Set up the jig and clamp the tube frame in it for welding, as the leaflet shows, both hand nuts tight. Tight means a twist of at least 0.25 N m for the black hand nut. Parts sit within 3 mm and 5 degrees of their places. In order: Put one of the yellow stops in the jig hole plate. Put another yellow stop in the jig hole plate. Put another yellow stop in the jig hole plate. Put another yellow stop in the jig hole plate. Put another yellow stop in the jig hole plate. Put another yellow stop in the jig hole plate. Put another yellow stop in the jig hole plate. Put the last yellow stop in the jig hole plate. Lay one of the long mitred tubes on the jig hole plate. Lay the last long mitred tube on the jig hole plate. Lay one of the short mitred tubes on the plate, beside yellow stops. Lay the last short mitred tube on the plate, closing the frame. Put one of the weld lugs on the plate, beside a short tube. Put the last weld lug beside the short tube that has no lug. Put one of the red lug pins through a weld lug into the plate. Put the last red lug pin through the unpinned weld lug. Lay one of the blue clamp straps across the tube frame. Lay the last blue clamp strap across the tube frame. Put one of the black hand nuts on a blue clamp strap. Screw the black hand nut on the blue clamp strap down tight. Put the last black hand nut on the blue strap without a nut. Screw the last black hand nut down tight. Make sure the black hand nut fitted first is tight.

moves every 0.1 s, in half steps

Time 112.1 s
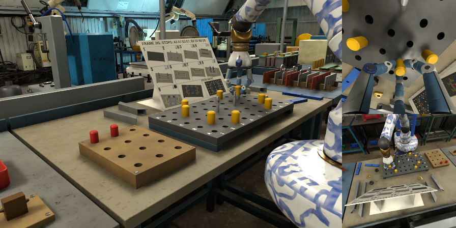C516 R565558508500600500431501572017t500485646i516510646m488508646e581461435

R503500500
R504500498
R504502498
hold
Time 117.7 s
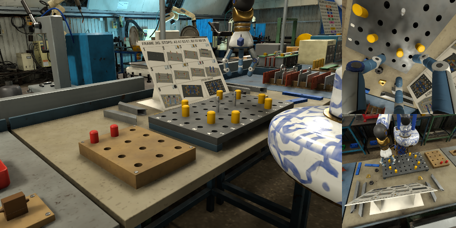C516 R566540508500600500431500572067t500459646i536521647m464521647e580440436

R498498496
R497500497 B500498500
R496500496 B500497500
R496500496 B501496500
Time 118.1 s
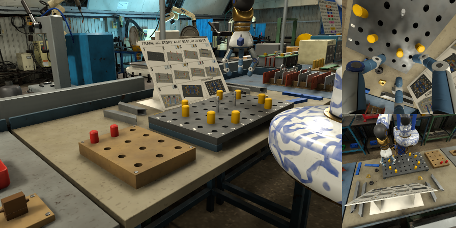C516 R566540508500600500431500572067t500459646i536521647m464521647e581439436

R497500494 B501496500
R494500492 B501496500
R493498490 B500495500
R493498490 B500495500
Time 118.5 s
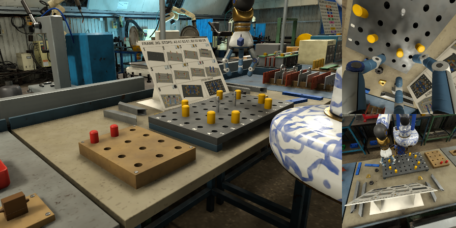C516 R565540508500600500431500572067t500459646i536521647m464521647e581439436

R493500490 B501494500
R493500490 B501493500
R491500489 B501492500
R492498488 B501492500
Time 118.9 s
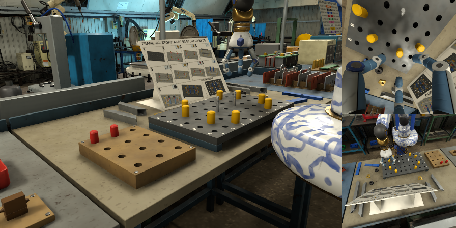C516 R566540508500600500431500572067t500459646i536521647m464521647e583438437

R488498486 B501492500
R488500486 B501492500
R489500485 B501491500
R488498484 B501490500
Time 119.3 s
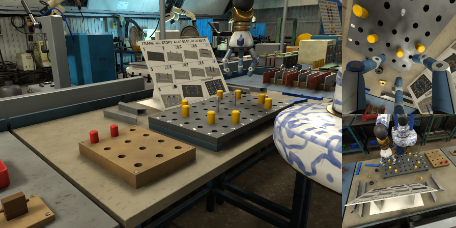C516 R565540508500600500431500572067t500459646i536521647m464521647e584436438

R487500485 B501489500
R488500484 B501489500
R486500482 B501489500
R485498481 B502488500
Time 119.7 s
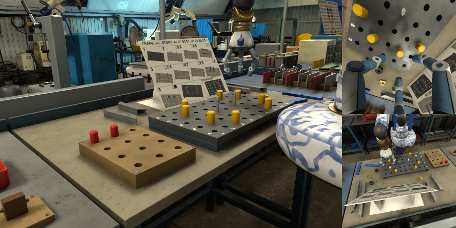C516 R566540508500600500431500572067t500459646i536521647m464521647e586435440

R484498479 B502487500
R484500482 B501487500
R484500479 B501487500
R482500478 B502487500
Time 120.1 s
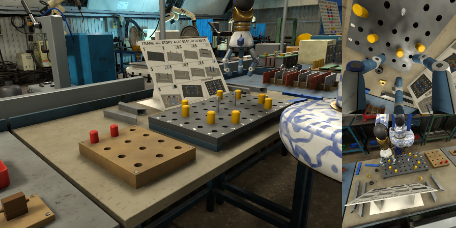C516 R566540508500600500431500572067t500459646i536521647m464521647e588433441

R482500478 B502486500
R482500478 B502486500
R483498477 B502485500
R483500477 B502485500
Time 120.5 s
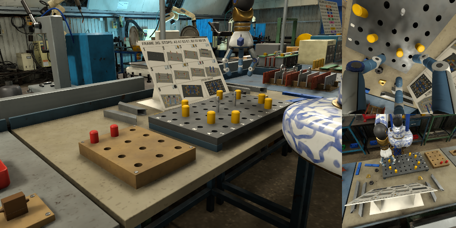C516 R565540508500600500431500572067t500459646i536521647m464521647e591432444

R481500477 B501484500
R482498475 B501484500
R480498474 B502484500
R479500475 B502484500
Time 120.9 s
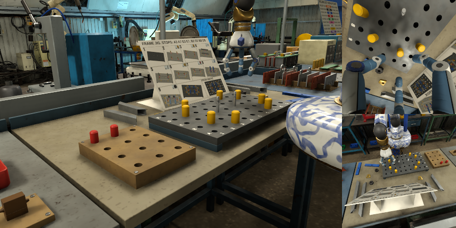C516 R566540508500600500431500572067t500459646i536521647m464521647e594430446

R478502474 B502483500
R480498474 B502483500
R480498474 B502483500
R479500473 B502483500
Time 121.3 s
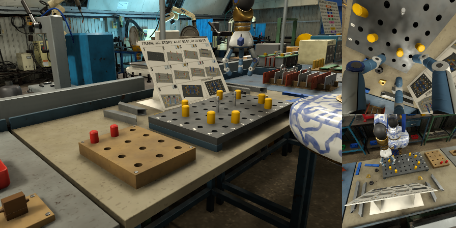C516 R566540508500600500431500572067t500459646i536521647m464521647e597429448

R479500473 B502482501
R478500471 B502482500
R479500473 B502482500
R478498471 B503482500
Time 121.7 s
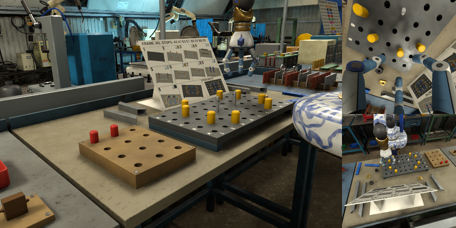C516 R566540508500600500431500572067t500459646i536521647m464521647e600428451

R478500471 B503482500
R478500471 B502482500
R478500471 B502482500
R478498471 B502482500
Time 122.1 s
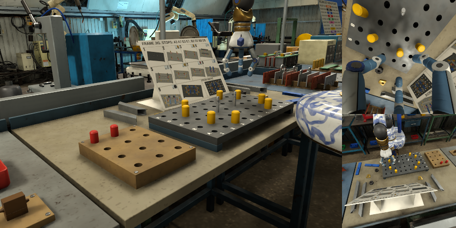C516 R566540508500600500431500572067t500459646i536521647m464521647e604427455

R476500473 B502481500
R478500471 B502481500
R479498470 B502481500
R478500471 B502482500
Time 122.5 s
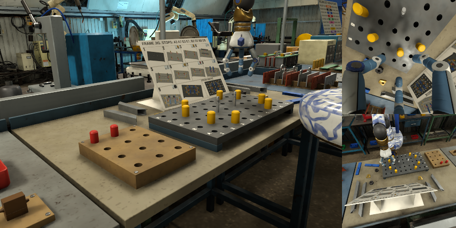C516 R566540509500600500431500572067t500459646i536521647m464521647e607426458

R478500471 B502482500
R478500471 B502482500
R478500471 B502481500
R478500471 B503481500
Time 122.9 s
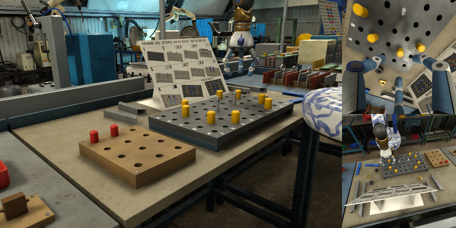C516 R566540508501600500431500572067t500459646i536521647m464521647e611426462

R476498473 B503482500
R478498474 B502482500
R478500471 B502482500
R479500473 B502482500
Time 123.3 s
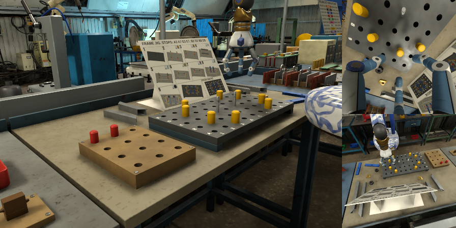C516 R566540509501600500431500572067t500459646i536521647m464521647e614426466

R478500474 B502483500
R479500473 B502483501
R480498474 B502483500
R479498475 B502483500
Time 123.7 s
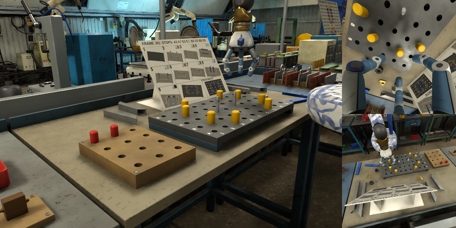C516 R566540509501600500431500572067t500459646i536521647m464521647e617426469

R480500474 B502483500
R480500474 B502484500
R480500474 B502484500
R481500477 B502485500
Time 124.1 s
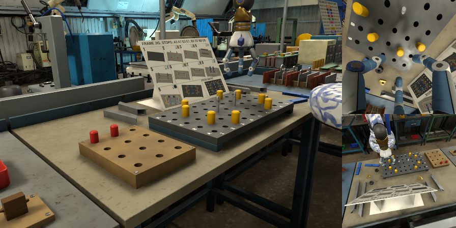C516 R566540509501600500431500572067t500459646i536521647m464521647e619426473

R481500477 B502484500
R482500475 B501485500
R483500477 B501485500
R483500477 B502486500
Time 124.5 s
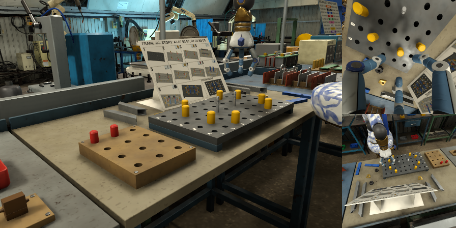C516 R566540509500600500431500572067t500459646i536521647m464521647e622426476

R482500478 B502486500
R484500479 B502487500
R485498478 B501487500
R485498481 B501487500
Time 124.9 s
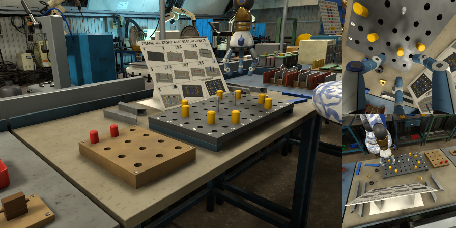C516 R566540509501600500431500572067t500459646i536521647m464521647e624426479

R484500482 B501488500
R486500482 B502489500
R486500482 B502489500
R488500484 B501489500
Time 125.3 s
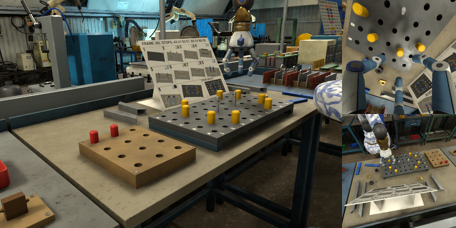C516 R566540509501600500431500572067t500459646i536521647m464521647e625427482

R489500485 B501489500
R488498484 B501490500
R488498486 B501491500
R490500488 B501492500
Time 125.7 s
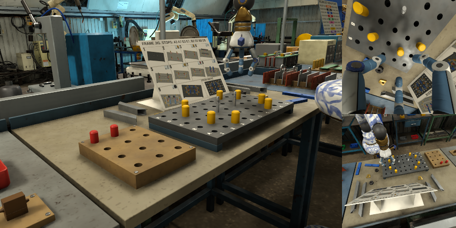C516 R566540509501600500431501572067t500459646i536521647m464521647e627427484

R490500488 B501492500
R490500488 B501492500
R491500489 B501493500
R493500490 B501493500
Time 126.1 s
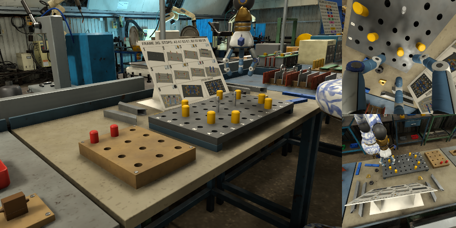C516 R566540509500600500431500572067t500459646i536521647m464521647e628428486

R493500490 B501494500
R494500492 B501495500
R494500492 B500496500
R495500493 B500496500
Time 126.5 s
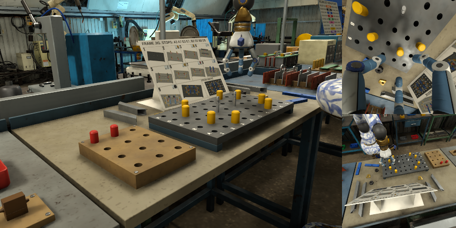C516 R566540509501600500431501572067t500459646i536521647m464521647e628428487

R497498494 B500496500
R497498497 B501497500
R497500497 B500497500
R497500497
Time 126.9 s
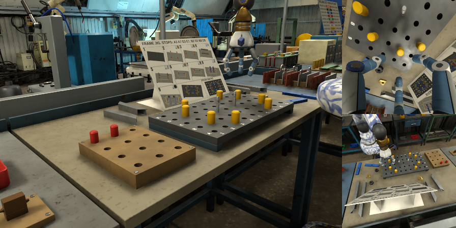C516 R566540509500600500431500572067t500459646i536521647m464521647e629428488

hold
hold
R499500499
hold
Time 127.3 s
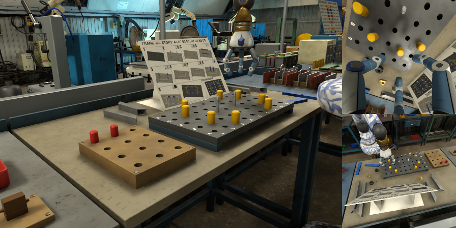C516 R566540509500600500431500572067t500459646i536521647m464521647e629428488

hold
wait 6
R503500506500496500500
R506500514500492500500
R511500524500486500500
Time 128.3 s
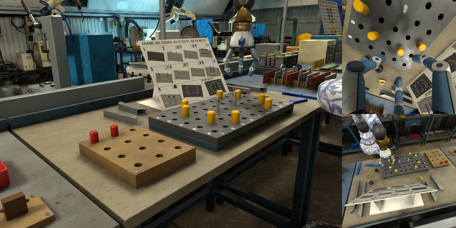C516 R567540510500600500429500570067t500459646i536521647m464521647e629428488

R514502529500482500500
R517504537500478500500
R520504546500474500500
R524504554500468500500
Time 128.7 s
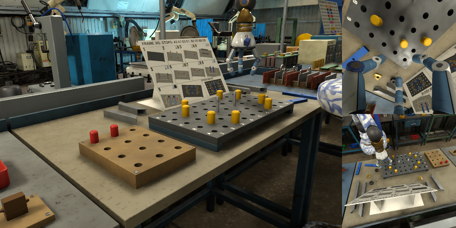C516 R570541518500600500419501558067t500459646i536521647m464521647e631428492

R525504558500464500500
R525506564500464500500
R525506564500464500500
R525504564500464500500
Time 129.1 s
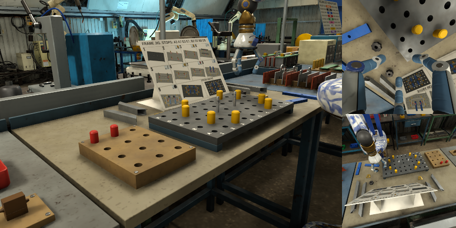C516 R575542531500600499406501535067t500459646i536521647m464521647e633429499

R525504564500464500500
R525504564500464500500
R525506561501464501500
R527506560503464500500
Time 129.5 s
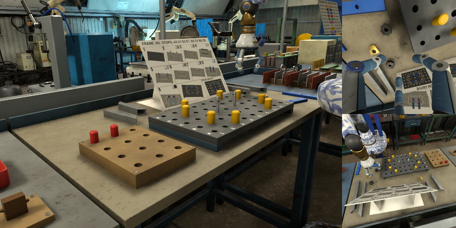C516 R580543544500600499400500510067t500459646i536521647m464521647e636431506

R525504561501464499500
R525504561500464500500
R525506561500464500500
R527506563500464500500
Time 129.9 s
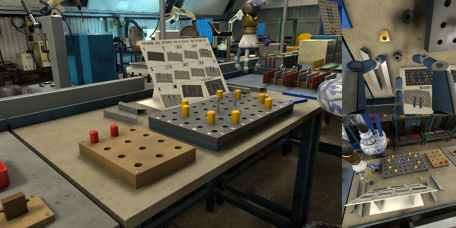C516 R585544557500600499401500484067t500459646i536521647m464521647e638434513

R525506561500464500500
R527506563501464501500
R525506564501464501500
R519512571503464500500
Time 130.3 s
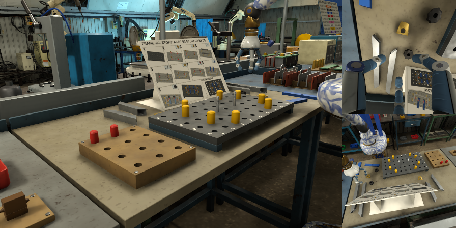C516 R590545570500600499409500458067t500459646i536521647m464521647e641438521

R511518580501466499500
R499522584500470500500
R491524584501474501500
R486524577501478501500
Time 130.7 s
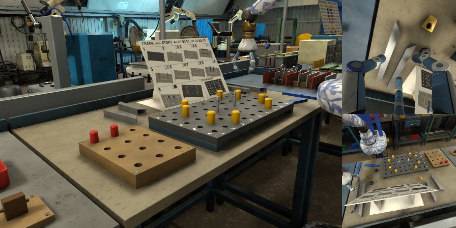C516 R590549587500600499421500439067t500459646i536521647m464521647e641450532

R484526567503482500500
R485532549503488500500
R489538530501494501500
R494538516501498501500
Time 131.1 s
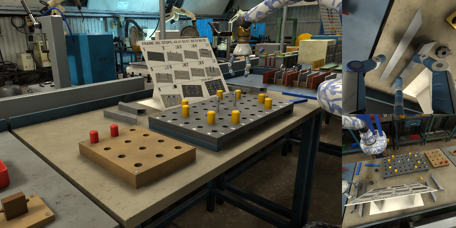C516 R588556598501600499427500432067t500459646i536521647m464521647e637462539

R497536506
R499528501
R500520500
R500510500
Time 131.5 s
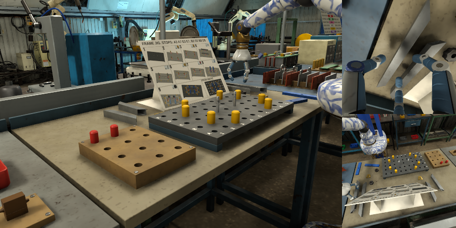C516 R587562599500600500427500431067t500459646i536521647m464521647e636466540

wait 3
R500500500
hold
hold
R500506497500498500500
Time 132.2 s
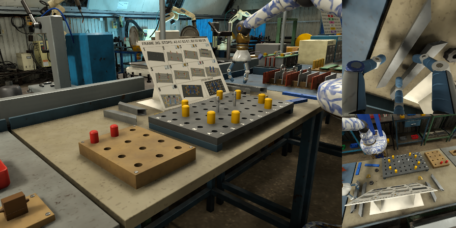C516 R587563599500600500427500431067t500459646i536521647m464521647e636466540

R498514496
R498524496
R500530497
R501530499
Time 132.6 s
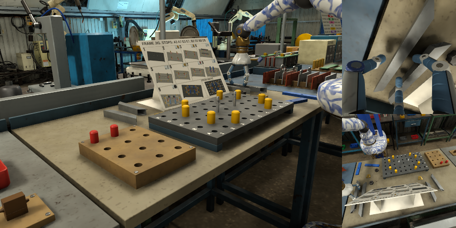C516 R587567598500600500428500431067t500459646i536521647m464521647e636468540

R500524500
R500516500
R500512500
R500508500
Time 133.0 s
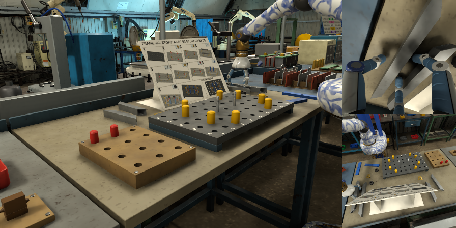C516 R587571598500600500428500431067t500459646i536521647m464521647e635470541

hold
hold
hold
Rt500505500i496497500m504498500
hold
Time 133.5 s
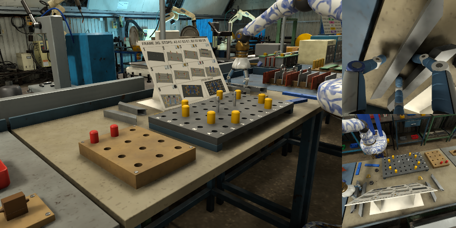C516 R587572598500600500428500431063t500461646i535520647m466520647e635470541

Rt500505500i496498500m504498500
Rt500505500i495498500m504497500
Rt500505500i495498500m504497500
Rt500505500i496497500m504497500
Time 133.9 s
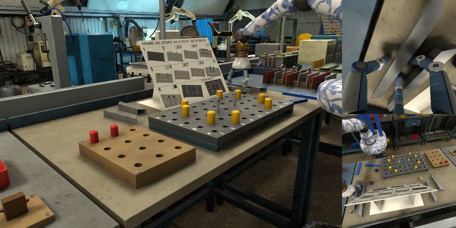C516 R587572598500600500428500431051t500467646i529517647m470517647e635470541

Rt500505500i496497500m505498500
Rt500505500i496497500m505498500
Rt500505500i496498500m505498500
Rt500505500i495498500m504497500
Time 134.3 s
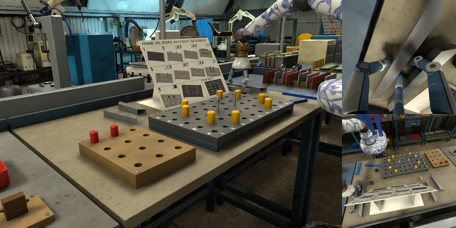C516 R587572598500600500428500431040t500473647i525514647m476514647e635470541

Rt500505500i496498500m504497500
Rt500499500i496497500m504497500
Ri496497500m505497500
Ri500499500m505497500
